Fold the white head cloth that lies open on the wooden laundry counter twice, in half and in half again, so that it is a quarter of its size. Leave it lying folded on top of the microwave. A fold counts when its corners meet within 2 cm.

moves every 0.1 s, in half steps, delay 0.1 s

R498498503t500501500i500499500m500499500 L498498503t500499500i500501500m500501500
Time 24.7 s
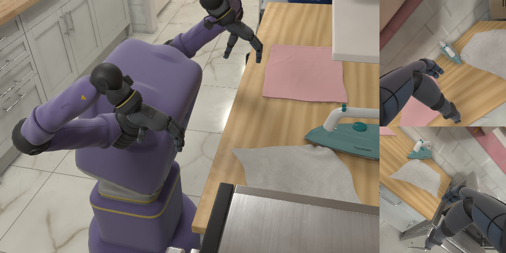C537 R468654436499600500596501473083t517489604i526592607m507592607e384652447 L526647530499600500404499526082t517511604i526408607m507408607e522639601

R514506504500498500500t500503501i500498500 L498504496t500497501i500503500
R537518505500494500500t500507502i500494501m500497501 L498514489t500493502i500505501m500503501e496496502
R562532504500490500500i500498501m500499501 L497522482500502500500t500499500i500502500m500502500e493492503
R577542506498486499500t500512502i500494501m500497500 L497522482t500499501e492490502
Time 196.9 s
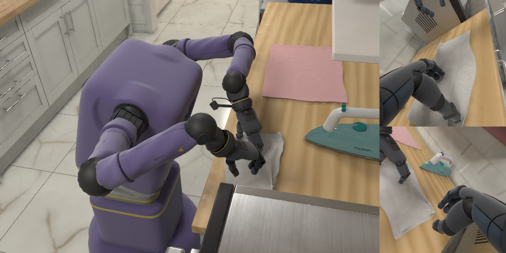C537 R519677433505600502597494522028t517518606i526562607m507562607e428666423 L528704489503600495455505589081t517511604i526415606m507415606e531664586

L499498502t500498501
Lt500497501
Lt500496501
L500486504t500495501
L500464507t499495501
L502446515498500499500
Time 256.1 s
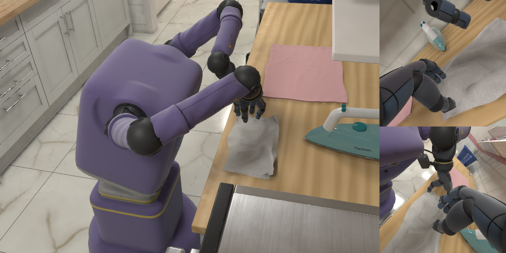C537 R527675490500600499533501594028t517518606i526562607m507562607e458648437 L531699521501600500401501517049t517492606i526427606m507427606e522640598

L497530501
L498514503500500500500
L498504503
hold
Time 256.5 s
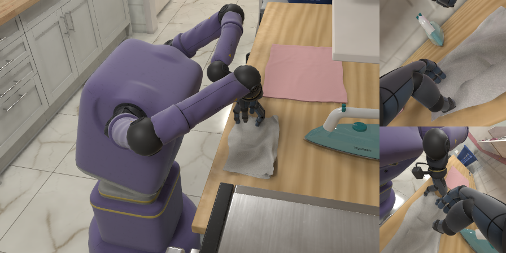C537 R527675491500600499533501594028t517518606i526562607m507562607e458648437 L531703520500600500401500516049t517492606i526427606m507427606e522641597

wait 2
L499500502
L499504502
L498506503
L498504503
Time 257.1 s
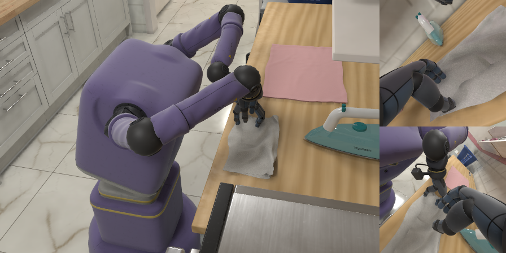C537 R527675490500600499533501594028t517518606i526562607m507562607e458648437 L531704520500600500401500516049t517492606i526427606m507427606e523642596

L498506503
hold
R499498502
hold
Lt499501500
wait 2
L498506503500500500500i500501501m500501501
L499506502t499507500i500494501m500494501
L506506502t500510500i500491501m500491501
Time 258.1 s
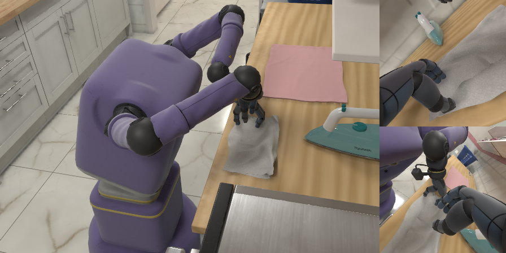C537 R527675490500600499533501594028t517518606i526562607m507562607e458648437 L531704520500600500401500515050t517492606i526427606m507427606e523642597

L511506502t500510500i500490500m500490500
L508506503t500508499i500492499m500492499
L502504504t500505499i500494499m500494499
L500494504t500502500i500498500m500498500
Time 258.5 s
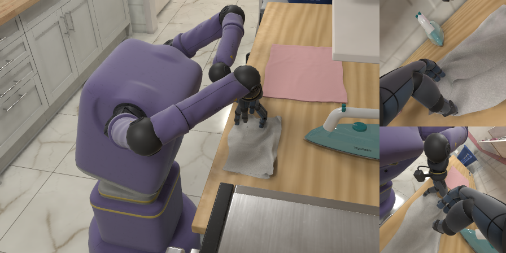C537 R527675490500600499533501594028t517518606i526562607m507562607e458648437 L533704520500600500401501515067t516501606i526419607m507419607e523643597

L498478503t500494501i500506500m500504500
L499458502t501486501i500511500m500507500
L498446503500502500500t501479500i500516499m500509500
L498456511500514500500t500502499i500499500m500499500
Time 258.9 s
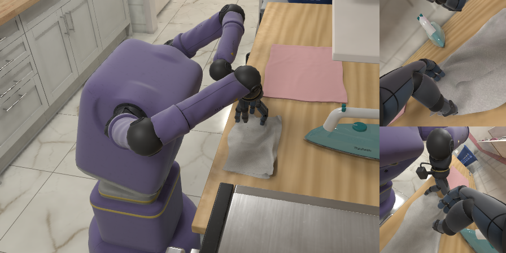C537 R527675490500600499533501594028t517518606i526562607m507562607e458648437 L533700520500600500401500516061t517498606i526421606m507421606e523641598

L502470520498526499500
L504474527498536496500
L504472531498544496500e517504566
L503470533499548497500t500502500
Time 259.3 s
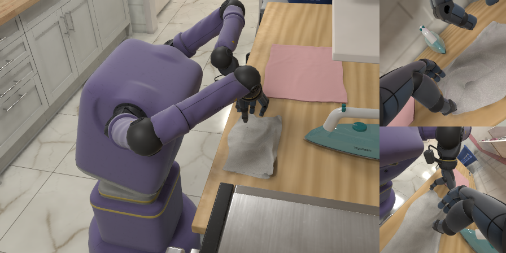C537 R527675490500600499533501594028t517518606i526562607m507562607e458648437 L533692524501600499407502537062t517499605i526421606m507421606e525640610

L504470531499546497500
L504472531498544496500
L505474529498542496500
L502478523498532499500
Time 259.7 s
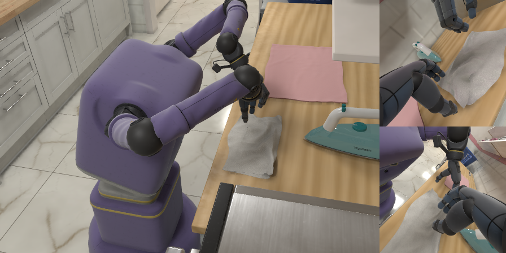C537 R527675490500600499533501594028t517518606i526562607m507562607e458648437 L535686530503600497425505566064t516500605i526420606m507420606e529644624

L500486514500522500500
L500492507
L500496504500504500500
hold
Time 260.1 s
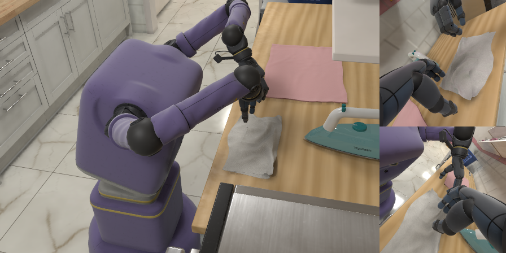C537 R527675491500600499533501594028t517518606i526562607m507562607e458648437 L535684533503600496435505576064t516500605i526420606m507420606e530646627

hold
hold
R497496501500502500500
R497496498
R497496493498504499500
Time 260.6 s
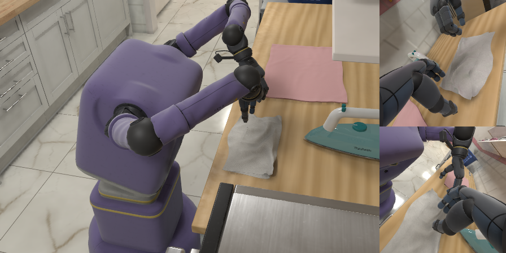C537 R527675490500600499534501594028t517518606i526562607m507562607e458648437 L535684533503600496436505576064t516500605i526420606m507420606e530646628

R496494491498506499500
R494490487498506499500
R493490481498508499500
R492490479498512499500e482492498
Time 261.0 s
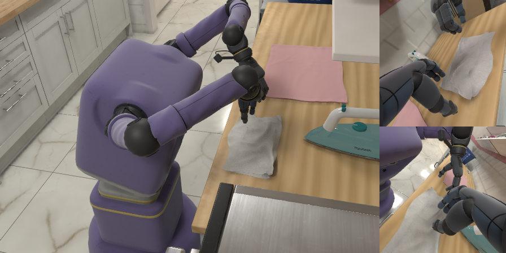C537 R527674487500600498538502593028t517518606i526562607m507562607e455648436 L535684533503600496436505576064t516500605i526420606m507420606e530646628

R490488475497514498500e477488499
R488486471497514498500e476492497
R487486468498516499500e475496494
R487484465499518497500e473496494
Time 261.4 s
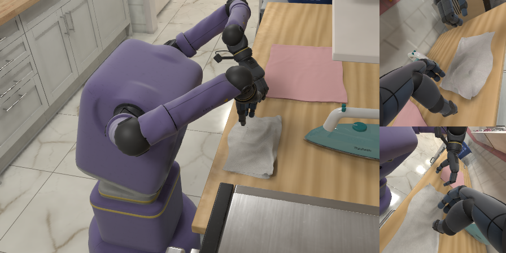C537 R525672481501600496547503588028t517518606i526562607m507562607e449646435 L535684533503600496436505576064t516500605i526420606m507420606e530646628

R483484463499518497500e468496494
R481484459499520497500e465498495
R477484457499522497500e462500492
R477484454502522497500e462502492
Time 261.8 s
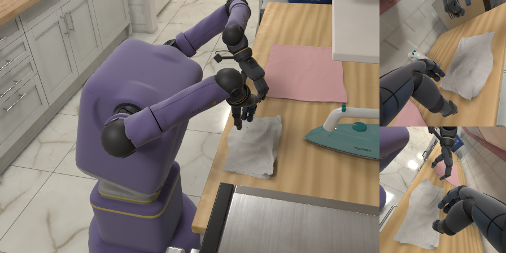C537 R522669472503600496560502580028t517518606i526562607m507562607e440646433 L535684533503600496436505576064t516500605i526420606m507420606e530646628

R475484453502522497500e459504493
R474486455503524495500e459508493
R471488456505524496500e458512492
R469488456508524495500e458514492
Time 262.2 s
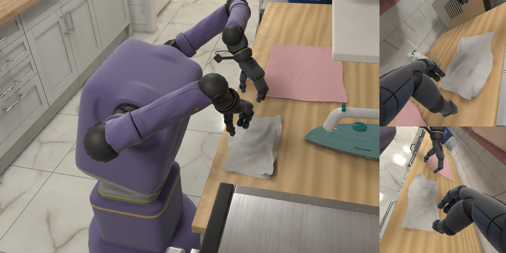C537 R517667463505600497572498570028t517518606i526562607m507562607e432647432 L535684533503600496436505576064t516500605i526420606m507420606e530646628

R469490456509524496500e458518492
R469494459511522498500e460522491
R471498460512522496500e463526491
R471500463513522494500e463530491
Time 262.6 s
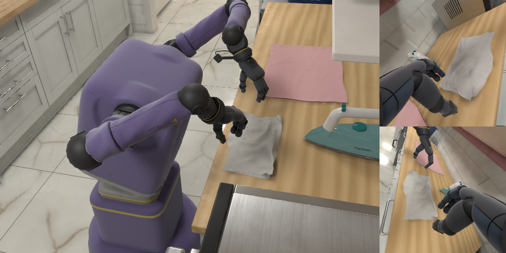C537 R510666452508600505584490554028t517518606i526562607m507562607e420654429 L535684533503600496436505576064t516500605i526420606m507420606e530646628

R471502467515520495500e466534490
R474506474517518496500e473536490
R479508477518516497500e478538490
R483510482518514497500e482540491
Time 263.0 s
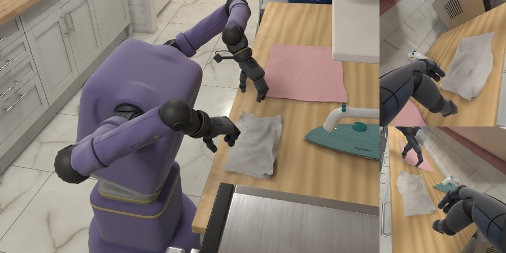C537 R505667445514598515590481539028t517518606i526562607m507562607e412663426 L535684533503600496436505576064t516500605i526420606m507420606e530646628

R486512489518512497500e484538492
R490514494519510496500e489542491
R494512501519508496500e498546489
R500512507520506498500e505546489
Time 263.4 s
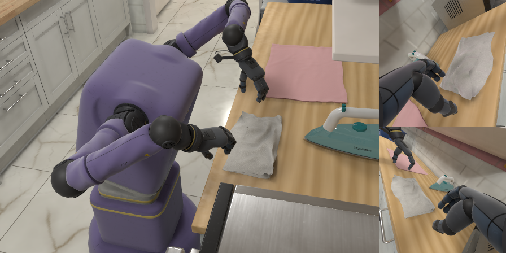C537 R503670442518594528593474527028t517518606i526562607m507562607e410673424 L535684533503600496436505576064t516500605i526420606m507420606e530646628

R503512514519504500500e511540490
R507512519517500499500e515538491
R509514520513498499500e522538488
R510516521509496501500
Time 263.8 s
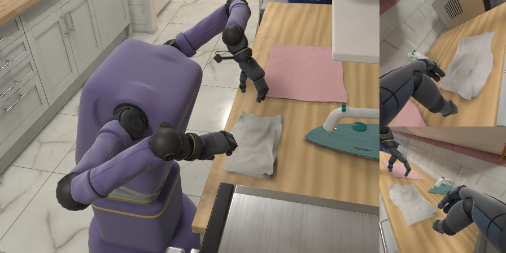C537 R504672445520590540593470522028t517518606i526562607m507562607e412679423 L535684533503600496436505576064t516500605i526420606m507420606e530646628

R513516525505494503500e538538489
R515514529503492502500e541532491
R517510532501490503500e543526492
R518508535500490504500e545518493
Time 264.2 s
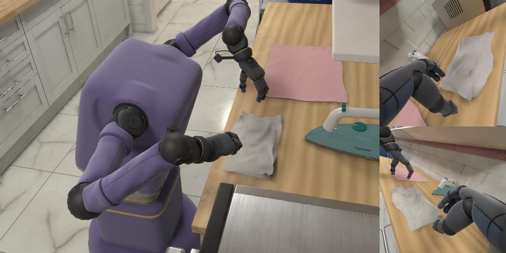C537 R508676450517588545592470524028t517518606i526562607m507562607e418686421 L535684533503600496436505576064t516500605i526420606m507420606e530645628

R520504539498490503500e548512495
R521502542495490504500e550508496
R517498544493490503500e550498499
R517498544492490502500e549494501
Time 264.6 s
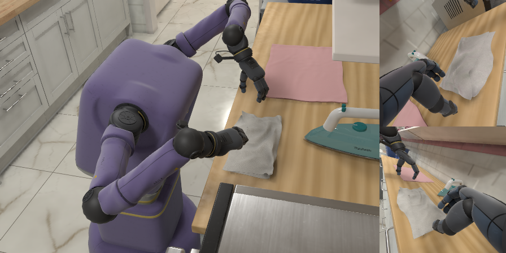C537 R513678459510589544591474533028t517518606i526562607m507562607e430688420 L535684533503600496436505576064t516500605i526420606m507420606e530646628

R517496544489490502500e547490501
R515496543489492502500e546486503
R514494542487492501500e540480504
R510494540486494503500e539476506
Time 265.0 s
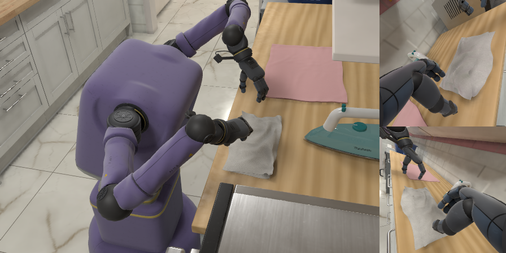C537 R516678467505592539589478540028t517518606i526562607m507562607e437686420 L535684533503600496436505576064t516500605i526420606m507420606e530646628

R509492539486494503500e536476506
R510494537485494502500e533474507
R509494534485496502500e531474508
R507492530485496502500e528474508
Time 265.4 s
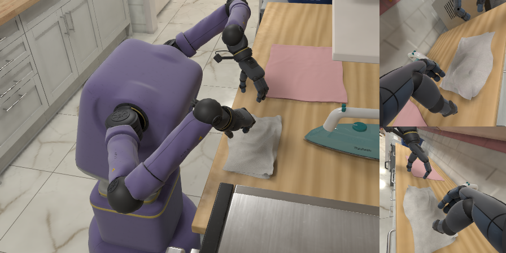C537 R519678475501596527587485547028t517518606i526562607m507562607e445679422 L535684533503600496436505576064t516500605i526420606m507420606e530646628

R504492527486496500500e527474510
R503492525486498500500e524472511
R504494524486500500500e518472509
R501494524486500500500e518472509
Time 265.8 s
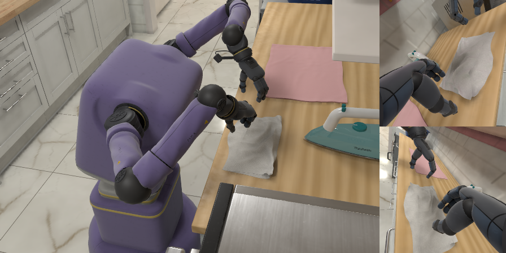C537 R520677479500598518586491550028t517518606i526562607m507562607e449674423 L535684533503600496436505576064t516500605i526420606m507420606e530646628

R501494524488498500500e519476512
R500494522488500500500e516476512
R500494519490500501500e514476511
R499494516491500499500e512480510
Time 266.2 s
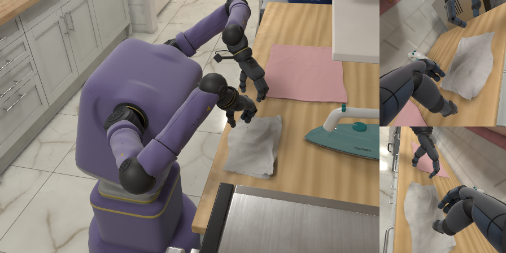C537 R521676484500600508586496551028t517518606i526562607m507562607e452668426 L535684533503600496436505576064t516500605i526420606m507420606e530646628

R499494513493500500500e507484507
R497496512494502498500e506482509
R501496510496502500500
R499496509496500500500
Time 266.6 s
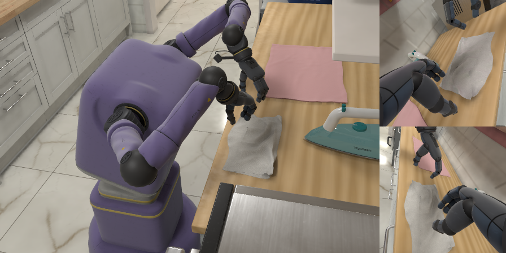C537 R521676487500600502586499550028t517518606i526562607m507562607e453663428 L535684533503600496436505576064t516500605i526420606m507420606e530646628

hold
R498496503
hold
hold
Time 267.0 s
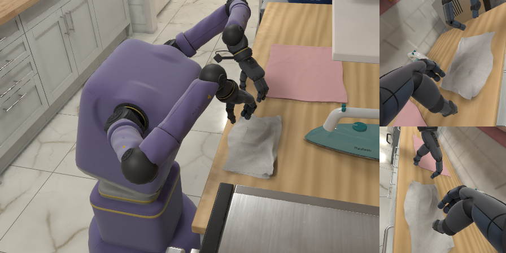C537 R521675487500600500586500551028t517518606i526562607m507562607e454663428 L535684533503600496436505576064t516500605i526420606m507420606e530646628

hold
R507506485505490496500 L489500476500510500500t500490500i500510500m500510500
R516514467512480493500 L481502448503524499500t500487500i500512500m500512500e507506452
R523518453514474492500 L476506426506534502500t500488500i500512500m500512500e508512432
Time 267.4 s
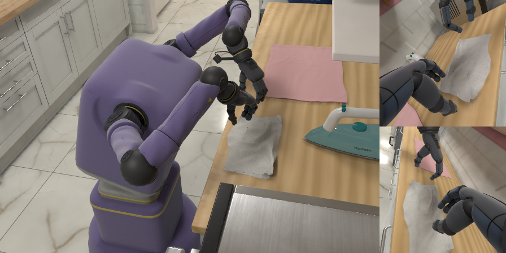C537 R523676485502600503583497555028t517518606i526562607m507562607e453664427 L534684529503600496440505580055t517496606i526425607m507425607e530646626

R524518451515472491500 L473506416506538502500t500490500e508520420
R526522448518470490500 L469508411506542502500i500505499e507530407
R527524446519468489500 L468506409506542502500t500499500i500504500m500504500e499530402
R529526447519466489500 L470510410506542502500t500498500e491532399
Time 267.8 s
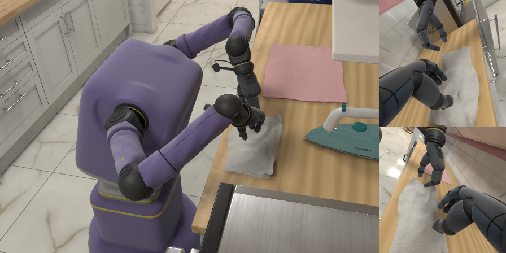C537 R528682474506598517569484570028t517518606i526562607m507562607e451673424 L528686511501600501466499594035t517484606i526434606m507434606e531649609

R528526449518468490500 L470510412505540503500t501490498i500508498m500504499
R523532460514474492500 L473514419503534502500t500498500i500501500m500501500
R514536474510480492500 L477518428503526499500t501492499i500507499m500504500e469524419
R508536484506486494500 L480522438501516498500t500503501i500499501m500499501e464514430
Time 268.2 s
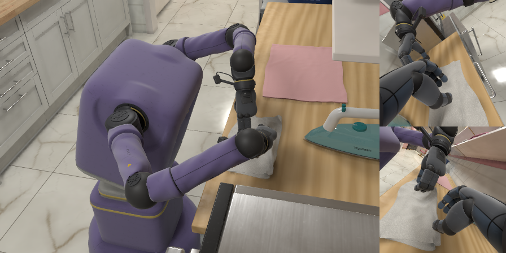C537 R534689464507595531551470580028t517518606i526562607m507562607e454680424 L522689491499600505494495600026t517480605i526438606m507438606e528657587

R504534490505490496500 L485526445500508500500e468520442
R502532497 L490532456500504500500
R502530501501496498500 L492534464
R498524503 L492530479i500499500m500499500
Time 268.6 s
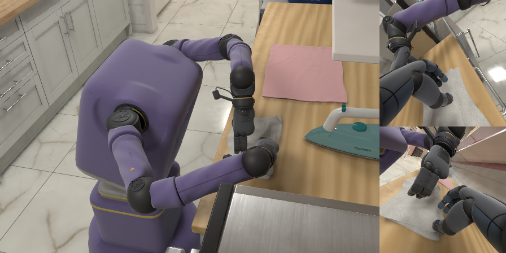C537 R535698462508594535545466583028t517518606i526562607m507562607e455685424 L519697478500600506500494600028t517482606i526438607m507438607e520662572

R498518503e500502500 L496526491t500501500
R498508503 L498514499
hold
hold
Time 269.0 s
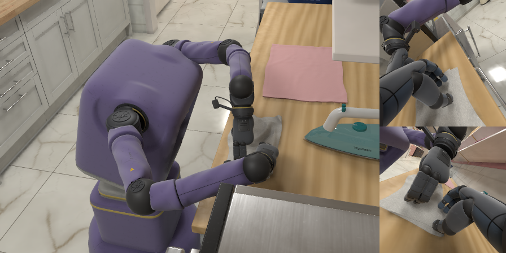C537 R535701462508594535544466583028t517518606i526562607m507562607e454685423 L519701477500600506500494600029t517482606i526437607m507437607e520664571

R499498502
L498498503i500501500m500501500
R499504502 L498504503
R499508502 L498508503
L499506502
R498500503
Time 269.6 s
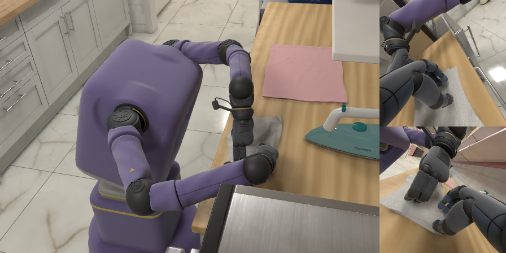C537 R535702462508594535544466583028t517518606i526562607m507562607e454686423 L519702477500600506500494600029t517482606i526438607m507438607e520664571

L498500503
R498500503
hold
L498500503
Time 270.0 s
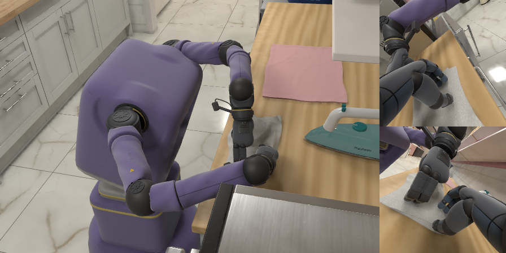C537 R535703462508594535544466583028t517518606i526562607m507562607e453686423 L519703477500600506500494600029t517482606i526438607m507438607e520665571

R497498501
hold
hold
hold
